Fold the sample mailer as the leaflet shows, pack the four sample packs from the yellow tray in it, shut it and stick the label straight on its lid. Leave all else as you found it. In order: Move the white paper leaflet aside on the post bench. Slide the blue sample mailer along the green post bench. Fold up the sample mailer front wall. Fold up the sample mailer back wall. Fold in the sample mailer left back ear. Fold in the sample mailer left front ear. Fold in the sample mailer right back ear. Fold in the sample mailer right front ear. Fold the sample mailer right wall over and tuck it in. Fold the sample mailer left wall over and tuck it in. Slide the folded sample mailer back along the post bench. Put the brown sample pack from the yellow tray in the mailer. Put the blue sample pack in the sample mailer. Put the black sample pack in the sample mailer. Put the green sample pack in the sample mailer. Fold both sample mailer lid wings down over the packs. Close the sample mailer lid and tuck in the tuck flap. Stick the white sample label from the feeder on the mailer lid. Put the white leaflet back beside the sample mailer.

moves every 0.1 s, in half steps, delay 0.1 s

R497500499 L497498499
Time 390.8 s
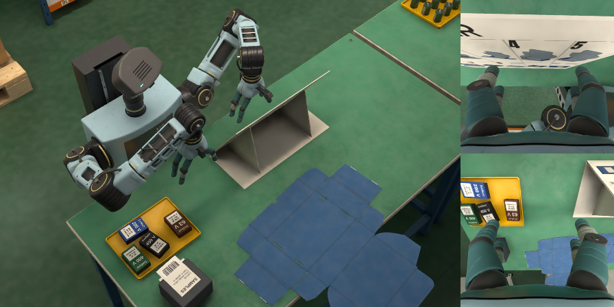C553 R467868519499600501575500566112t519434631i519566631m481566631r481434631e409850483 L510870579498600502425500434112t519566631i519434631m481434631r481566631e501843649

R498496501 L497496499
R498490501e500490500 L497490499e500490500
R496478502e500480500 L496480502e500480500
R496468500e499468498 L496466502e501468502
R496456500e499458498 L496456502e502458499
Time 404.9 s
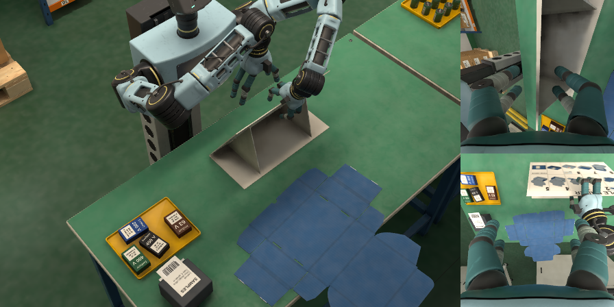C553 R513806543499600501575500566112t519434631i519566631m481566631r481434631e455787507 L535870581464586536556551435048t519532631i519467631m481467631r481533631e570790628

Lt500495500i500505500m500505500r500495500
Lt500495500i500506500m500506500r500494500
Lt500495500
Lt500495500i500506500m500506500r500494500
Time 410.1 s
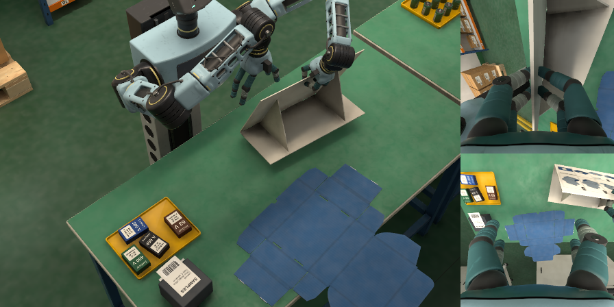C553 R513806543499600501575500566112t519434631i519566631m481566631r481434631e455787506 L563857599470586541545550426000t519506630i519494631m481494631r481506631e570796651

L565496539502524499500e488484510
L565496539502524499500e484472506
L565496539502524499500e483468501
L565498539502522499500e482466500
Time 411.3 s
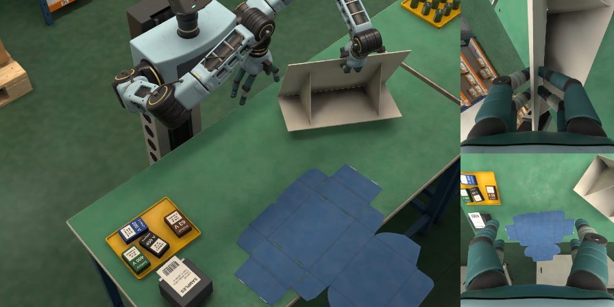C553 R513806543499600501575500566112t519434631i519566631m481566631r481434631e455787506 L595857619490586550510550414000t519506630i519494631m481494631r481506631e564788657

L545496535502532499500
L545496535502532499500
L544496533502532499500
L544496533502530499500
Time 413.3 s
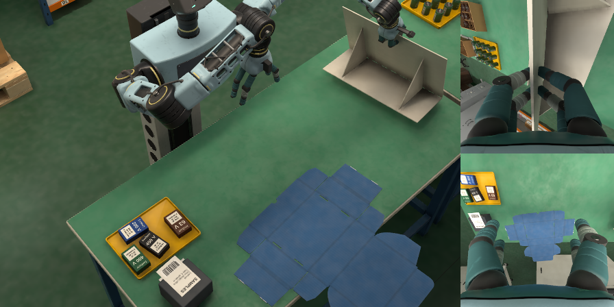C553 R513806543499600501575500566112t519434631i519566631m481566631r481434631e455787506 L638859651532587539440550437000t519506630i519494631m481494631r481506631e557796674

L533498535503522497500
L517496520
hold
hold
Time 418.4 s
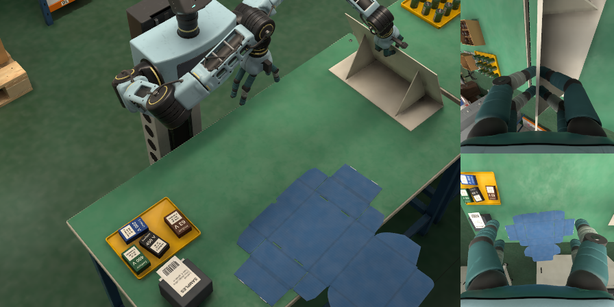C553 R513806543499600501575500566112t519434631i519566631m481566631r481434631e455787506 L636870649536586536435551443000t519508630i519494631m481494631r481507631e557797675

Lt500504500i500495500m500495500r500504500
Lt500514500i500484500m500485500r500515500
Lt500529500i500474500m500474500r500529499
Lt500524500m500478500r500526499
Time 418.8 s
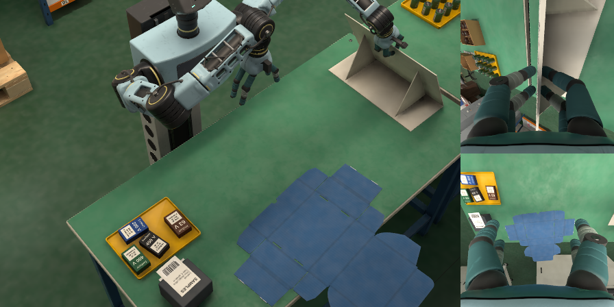C553 R513806543499600501575500566112t519434631i519566631m481566631r481434631e455787506 L636869649536586536435551443016t519517631i519485631m481485631r481516632e557797675

Lt500513500r500515499
Lt500502500i500494500r500504500
hold
Lt500499500r500499500
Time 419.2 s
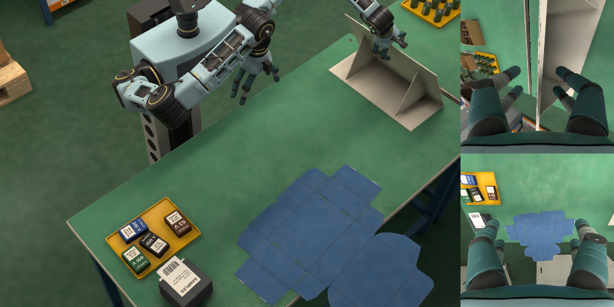C553 R513806543499600501575500566112t519434631i519566631m481566631r481434631e455787506 L636869649536586536435551443053t519535631i519466631m481466631r481535631e557797675

hold
L490484495
L481466490
L474450482
L470444481
L472444479
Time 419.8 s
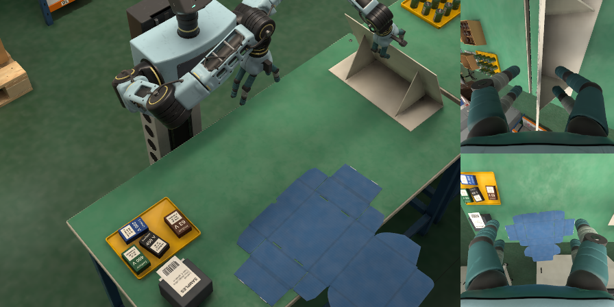C553 R513806543499600501575500566112t519434631i519566631m481566631r481434631e455787506 L633864647537586536435551443052t519535631i519466631m481466631r481534631e555794675

L473444481
L475444480
L473446481
L478458487
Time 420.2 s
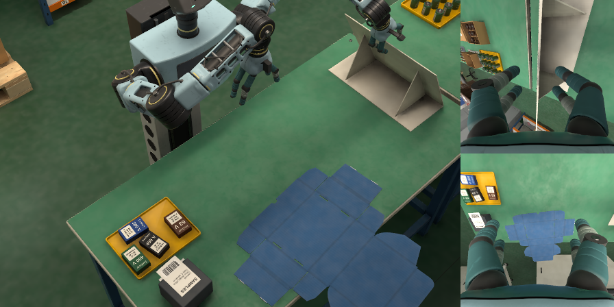C553 R513806543499600501575500566112t519434631i519566631m481566631r481434631e455787506 L629855644537586536435551444052t519535631i519466631m481466631r481534631e552790675

L485476492
hold
hold
hold
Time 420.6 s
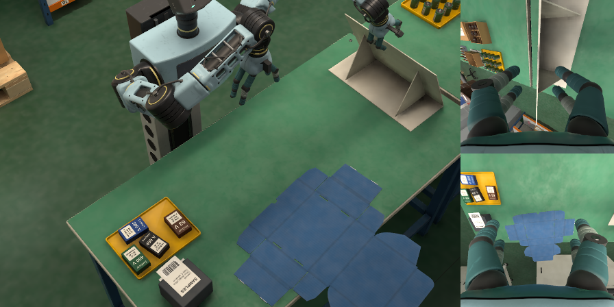C553 R513806543499600501575500566112t519434631i519566631m481566631r481434631e455787506 L627851642537586536435551443052t519535631i519466631m481466631r481534631e551789675

hold
hold
hold
hold
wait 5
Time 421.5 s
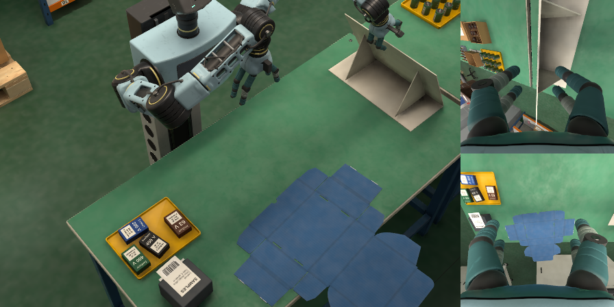C553 R513806543499600501575500566112t519434631i519566631m481566631r481434631e455787506 L627851642536586536435551443052t519535631i519466631m481466631r481534631e551789675

hold
R482528473497504497500t500503500i500497500m500497500r500503500e463498479 L489496491498500501500t500503500i500496500m500496500r500504500
R470556447496510493500t500512500i500488500m500488500r500512500e425494461 L483496480496500501500t500515500i500484500m500484500r500516500
R459580422494514490500e399494452 L477496470493500501500t500527500i500473500m500473500r500527500
R457584416494514490500t500511500i500489500m500489500r500511500 L473494465t500528500i500472500m500472500r500528500
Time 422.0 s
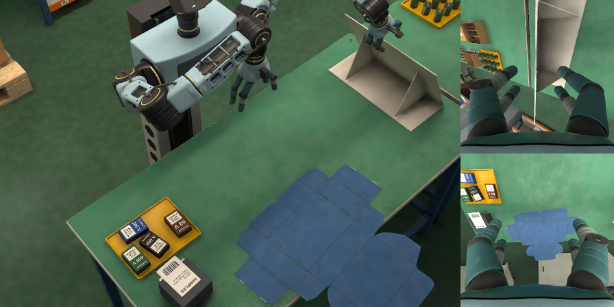C553 R510813536502600499578499563097t519444632i519557632m481557632r481443632e445787501 L626851639536587534435549442078t519548632i519454632m481454632r481546632e551789675

R458586417494514490500t500511499i500490499m500490499r500510499e417528455 L473496465493500501500i500480499m500480499
R462586422494514490500t500511497i500489499m500489499r500511499 L477498467493500501500
R461586420494516490500t500511491i500489494m500489494r500511494 L478498468493500501500
R457586418492516491500t500516484i500487487m500487487r500513487 L476498468493500501500
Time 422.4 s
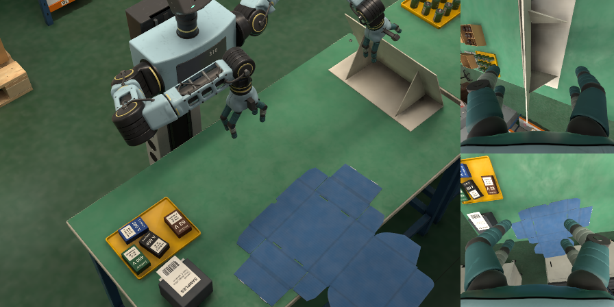C553 R504828522508600495582496556072t519457628i519545630m481545630r481455630e431793493 L622851633536588531435547440112t519566631i519435631m481435631r481566631e552789675

R457586416492514491500t500515484i500483483m500483483r500517483 L473496468493500501500
R460586416492514491500t500512488i500486485m500486485r500514485 L471494466493500501500
R467588418491514489500t500505495i500493492m500493492r500507492 L471494466493500501500
R472590421491516489500t500502498i500496495m500496495r500504495 L473496468493500501500
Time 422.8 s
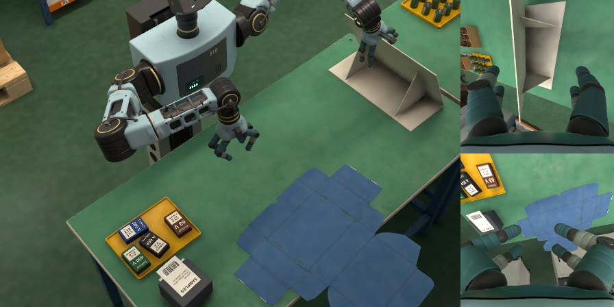C553 R498843507513599490587493549040t519473612i519529614m481529614r481471614e418803489 L618850628535589527435545439112t519567631i519434631m481435631r481566631e552789675

R483594428491518487500t500501499i500498499m500498499r500502499 L474498470493500501500
R490598432491520487500t500505498i500492497m500492497r500508497 L474498470493502501500
R501602436490520485500t500502499i500497499m500497499r500503499 L474500470493502501500
R509604437487520485500t500504497i500493496m500493496r500507496 L474500467493500501500
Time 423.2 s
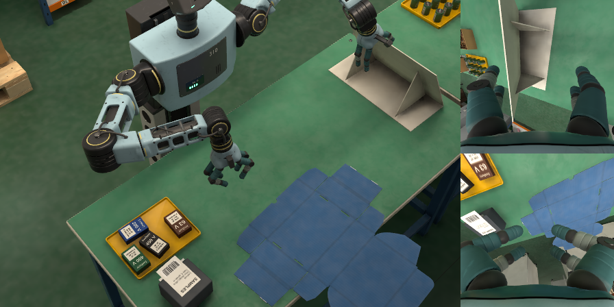C553 R496860495519597483591489540032t519476611i519524612m481524612r481476612e410811488 L614850622535591523434542437112t519567631i519434631m481435631r481566631e553790675

R515606437489522483500t500497501i500503500m500503500r500497500 L474498467493500501500
R518608438489522483500t500497501e502538496 L474498467493500501500
R518610438489522483500 L476496468493500501500
R516604442489520483500 L477496473493500501500
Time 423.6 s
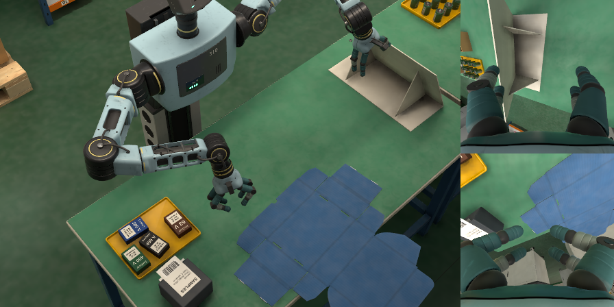C553 R499878484525594475594483529036t519474611i519526611m481526611r481474611e410818487 L610850616535592520434539436112t519567631i519434631m481435631r481566631e554790674

R512572458 L482498481
R506536479494508492500
hold
R500500500
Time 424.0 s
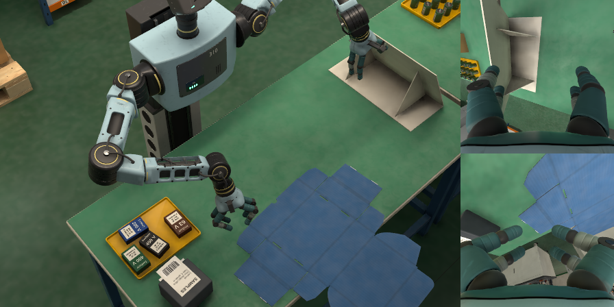C553 R501888478528591470595479524037t519473611i519527611m481527611r481473611e411822487 L608850613535592518434538435112t519567631i519434631m481435631r481566631e554790673

hold
hold
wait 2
L500502503498498501500
L505512503493494504500e508520506
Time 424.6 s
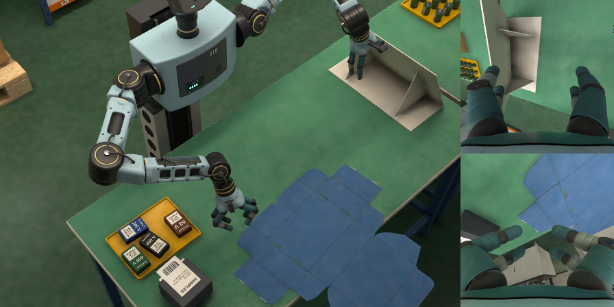C553 R501888478528591469595479524037t519473611i519527611m481527611r481473611e411822487 L608850613534592518434537435112t519567631i519434631m481435631r481566631e554790673

L512528505484488506500e513538512
L518550503477480509500e520562517
L523574496472474513500e527582516
L521600482467468517500e536604509
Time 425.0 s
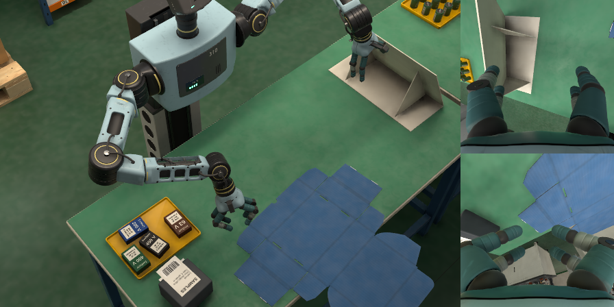C553 R501888478528591469595479524037t519473611i519527611m481527611r481473611e411823487 L610855614529595512438528427112t519567631i519434631m481434631r481566631e557799676

L513622460464466523500e541622496
L500642429464468525500
L483654394465472527500e548644451
L462658354469478529500e549644422
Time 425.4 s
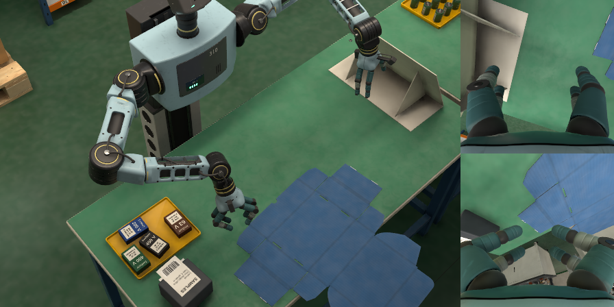C553 R501888479528591469595479524037t519473611i519527611m481527611r481473611e411822487 L612876606515599496452504413112t519567631i519434631m481434631r481566631e565821673

L437650318475486526500e547632389
L412632286480498520500e544612357
L391608270488506510500e536586335
L377582266490514501500e523560320
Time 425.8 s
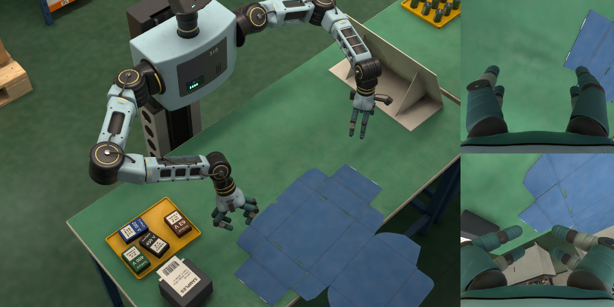C553 R501888479528591469595479524037t519473611i519527611m481527611r481473611e411822487 L602902575500599483460485410112t519567631i519434631m481434631r481566631e572842652

L371554274494520490500e511530312
L372528291496524480500e497504314
R497500503 L380508313497526471500e484484324
L397492338494526465500e473468342
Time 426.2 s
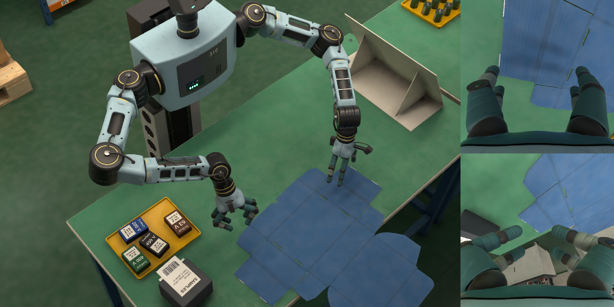C553 R501888478528591469595479524037t519473611i519527611m481527611r481473611e411822487 L582912537502598481449485415112t519567631i519434631m481434631r481566631e573845620

L415482363493524461500e464460362
L434474388492520462500e462456385
L449472412491518465500e465460409
L464474436492514472500
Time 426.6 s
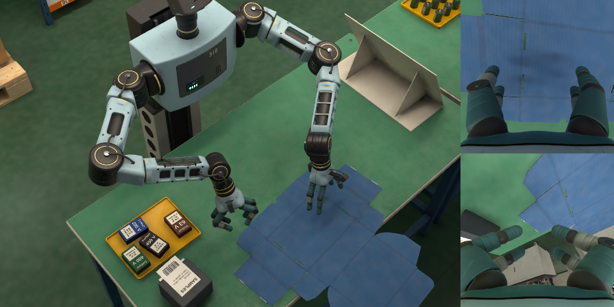C553 R501888478528591469595479524037t519473611i519527611m481527611r481473611e411822487 L568909514520595478436495423112t519567631i519434631m481434631r481566631e567838599

L478480458494510481500e478476456
L490488479
hold
L498498501499500498500
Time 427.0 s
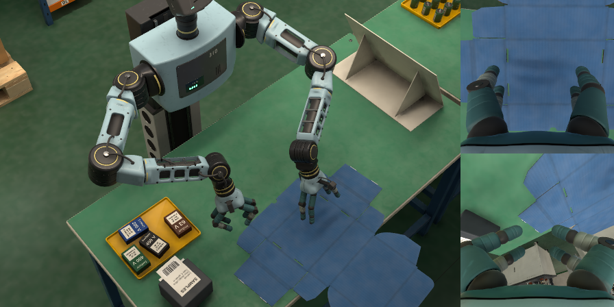C553 R501888478528591469595479524037t519473611i519527611m481527611r481473611e411823487 L565906506529592474432501427112t519567631i519434631m481434631r481566631e565835594

hold
hold
hold
hold
hold
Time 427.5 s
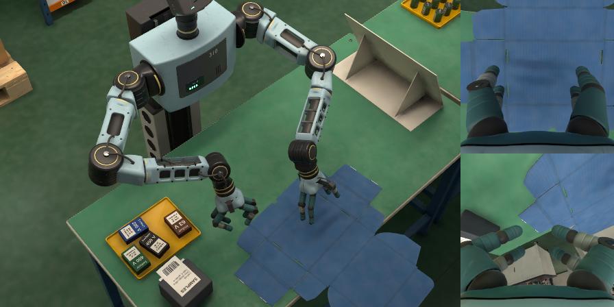C553 R501888478528591469595479524037t519473611i519527611m481527611r481473611e411823487 L565906506529592474432501427112t519567631i519434631m481434631r481566631e565835594

L501500504
hold
L501500504
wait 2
L499520496
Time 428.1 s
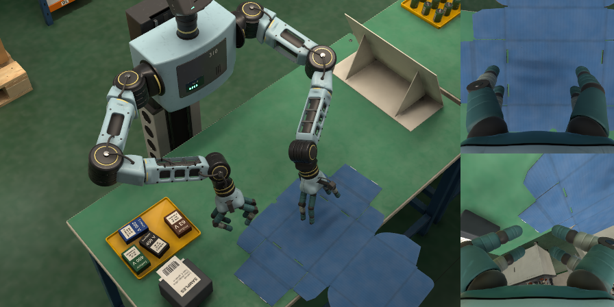C553 R501888478528591469595479524037t519473611i519527611m481527611r481473611e411823487 L565907506529592474432501427112t519567631i519434631m481434631r481566631e565835594

L498544491
L498564486
L497566484
L498546488
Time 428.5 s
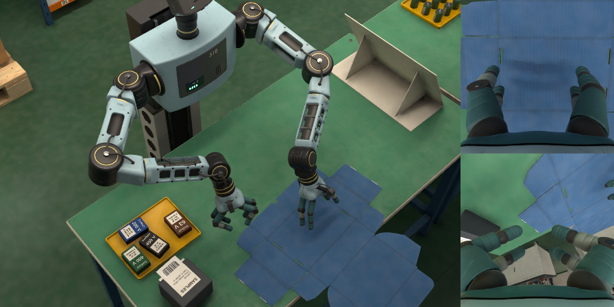C553 R501888478528591469595479524037t519473611i519527611m481527611r481473611e411823487 L565914504529592474432501427112t519567631i519434631m481434631r481566631e562838592

hold
hold
hold
hold
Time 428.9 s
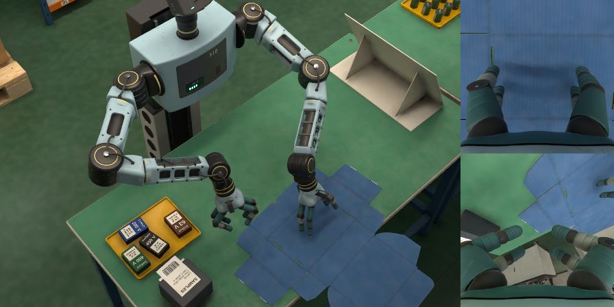C553 R501888478528591469595479524037t519473611i519527611m481527611r481473611e411823487 L565918503529592474432501427112t519567631i519434631m481434631r481566631e560841590

hold
L500502503
L500504503
L500508503
L500508503
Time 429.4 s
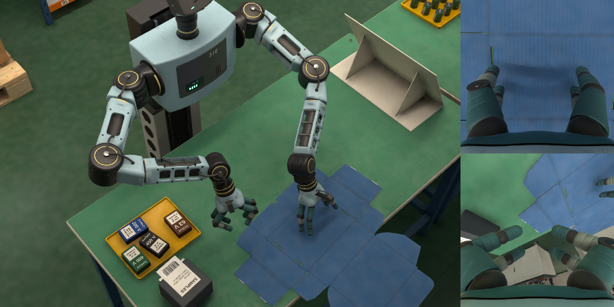C553 R501888478528591469595479524037t519473611i519527611m481527611r481473611e411823487 L565919503529592474432501427112t519567631i519434631m481434631r481566631e559841590

L501510504
L498510504
L498510504
L500508503
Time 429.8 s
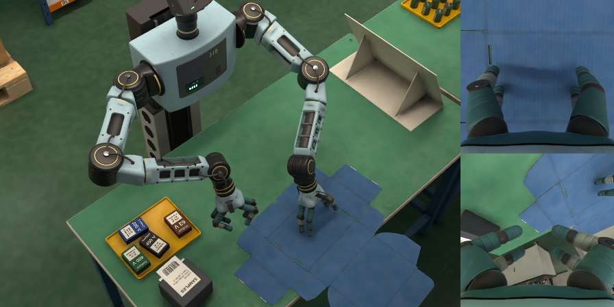C553 R501888478528591469595479524037t519473611i519527611m481527611r481473611e411823487 L565921503529592474432501427112t519567631i519434631m481434631r481566631e559842590

L501508502
L501510502
L500512503
L500498503
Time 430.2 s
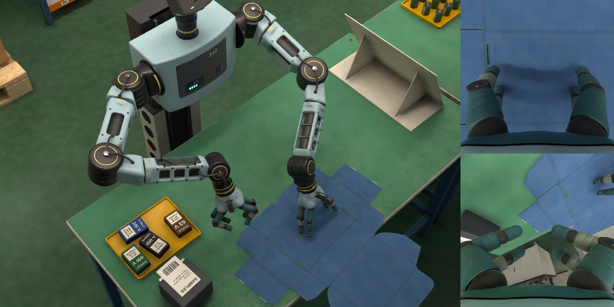C553 R501888478528591469595479524037t519473611i519527611m481527611r481473611e411823487 L565922503529592473432501427112t519567631i519434631m481434631r481566631e558843589

hold
hold
hold
hold
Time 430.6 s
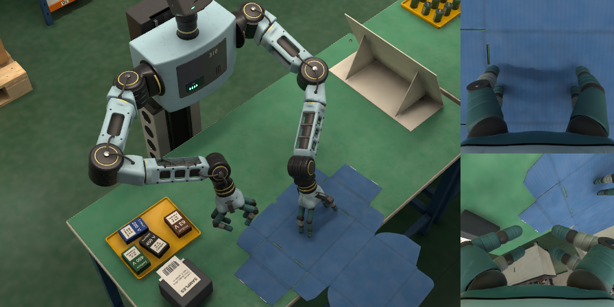C553 R501888478528591469595479524037t519473611i519527611m481527611r481473611e411823487 L565922503529592474432501427112t519567631i519434631m481434631r481566631e559843589

Lr500499500
hold
L500502503
L500504503
L500506503
Lr500499501
hold
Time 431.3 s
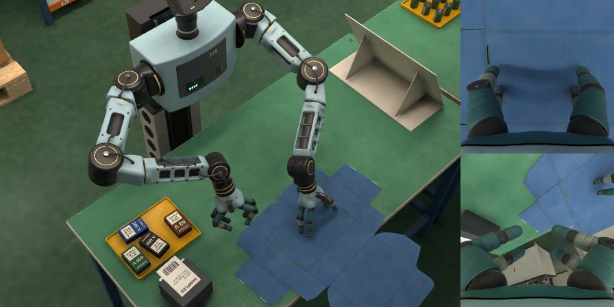C553 R501888478528591469595479524037t519473611i519527611m481527611r481473611e411823487 L565922503529592473432501427112t519567631i519434631m481434631r481566631e559843589

hold
hold
L498504504m500500501
L496504508500502500500
L493504514
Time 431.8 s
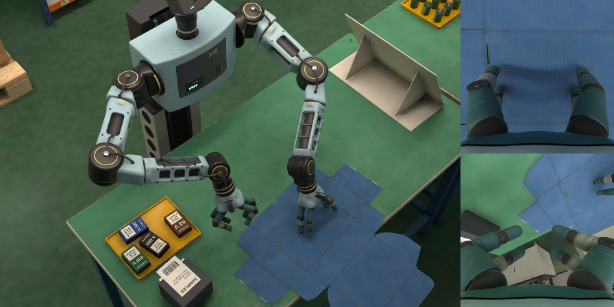C553 R501888478528591469595479524037t519473611i519527611m481527611r481473611e411823487 L565922503529592473432501427112t519567631i519434631m481434631r481566631e559843590

L491504521
L488504526
L483504533500502500500r500498501
L480504538
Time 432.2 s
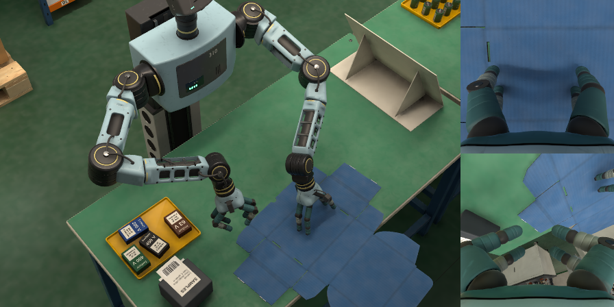C553 R501888478528591469595479524037t519473611i519527611m481527611r481473611e411823487 L563922506529592473431501428112t519567631i519434631m481433631r481567631e561842592

L480504541500504500500m500502500
L478504542r500497501
L478504542m500502500
L477504544500502500500
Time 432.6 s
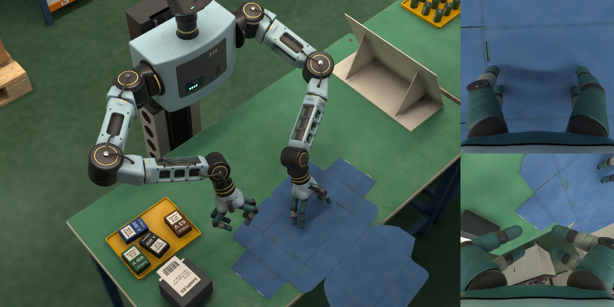C553 R501888478528591469595479524037t519473611i519527611m481527611r481473611e411823487 L559922513529592472430500429112t519567631i519434631m481433631r481567631e564842597

L477504544500504500500
L477504544m500503501r500496501
L479504544501504502500
L478504542
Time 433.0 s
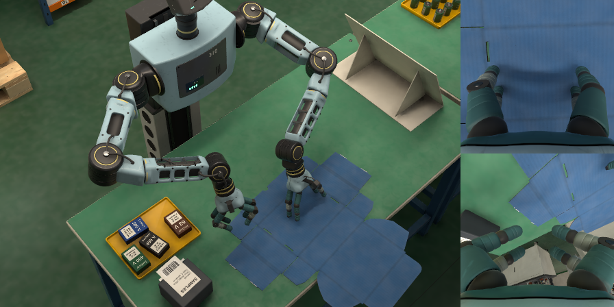C553 R501888478528591469595479524037t519473611i519527611m481527611r481473611e411823487 L555922519528592471429500430112t519567631i519434631m481433630r481567631e567841601

L478504542r500496501
L477506544500502500500
L477506544500504500500m500504502
L477504544
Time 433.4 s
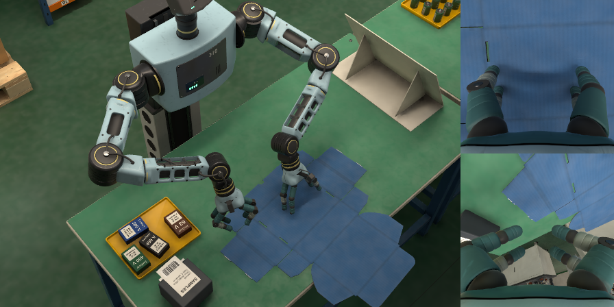C553 R501888478528591469595479524037t519473611i519527611m481527611r481473611e411823487 L552922526528592471428500431112t519567631i519434631m481433630r481566631e569841605

L478504542
L478506542501502502500
L478506542501504502500
L477506544m500505502r500497502
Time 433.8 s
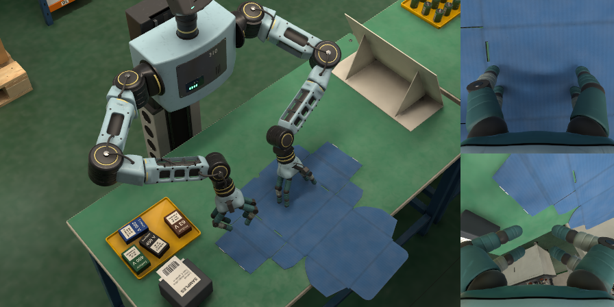C553 R501888478528591469595479524037t519473611i519527611m481527611r481473611e411823487 L548922532527592471426500432112t519567631i519434631m481433631r481566631e571841609

L477506544500504500500
L478504539
L482506534
L486506527
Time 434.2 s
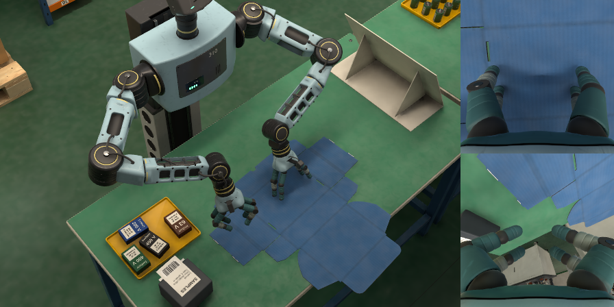C553 R501888478528591469595479524037t519473611i519527611m481527611r481473611e411823487 L544922539527592470425501434112t519567631i519434631m481434631r481566631e572842612

L488506523
L491504518
hold
Lm500504501
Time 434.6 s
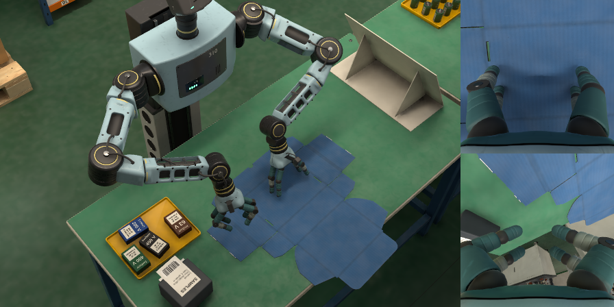C553 R501888478528591469595479524037t519473611i519527611m481527611r481473611e411823487 L543922541527592471425501434112t519567631i519434631m481434631r481566631e572842613

hold
L498506504500502500500r500496501
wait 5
L498504507
L493504511m500503502
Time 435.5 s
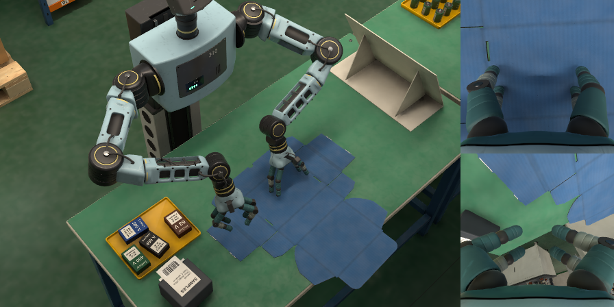C553 R501888478528591469595479524037t519473611i519527611m481527611r481473611e411823487 L543922541527592470425501434112t519567631i519434631m481434631r481566631e572842613

L490506516
L487506522
L484506527m500503501
L480506532
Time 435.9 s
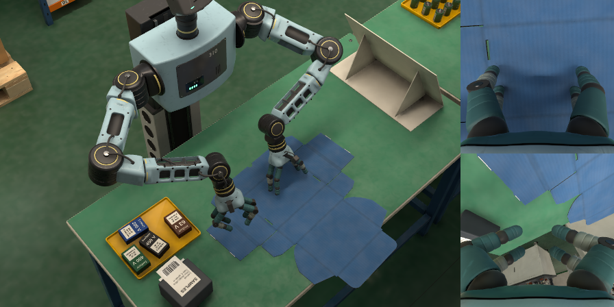C553 R501888478528591469595479524037t519473611i519527611m481527611r481473611e411823487 L541922543527592470425501434112t519567631i519434631m481434632r481566631e572842615

L476506536500502500500
L474504540
L473506542
L470506542501502502500
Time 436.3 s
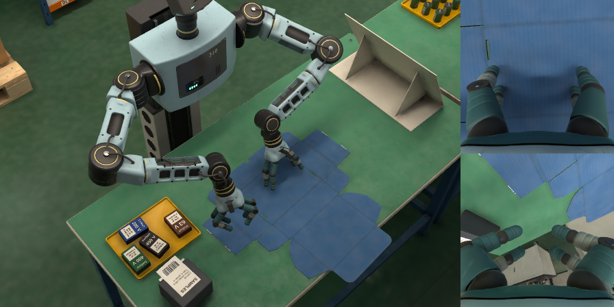C553 R501888478528591469595479524037t519473611i519527611m481527611r481473611e411823487 L538922549527592470424501435112t519567631i519434631m481435631r481565631e573843617

L470506542
L471506543501502502500m500502500r500498501
L473506542500502500500
L473506542500502500500
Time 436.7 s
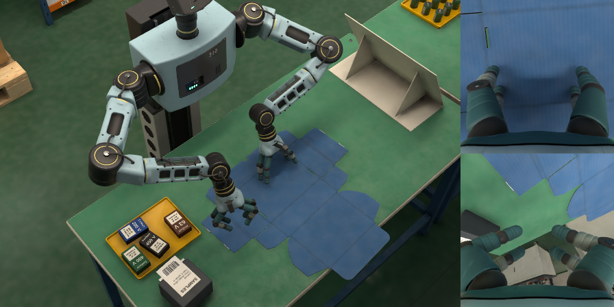C553 R501888478528591469595479524037t519473611i519527611m481527611r481473611e411823487 L533922555526592470423501436112t519567631i519434631m481434631r481566631e573845619

L473506539m500502501
L477504535
L481506530
L485506523
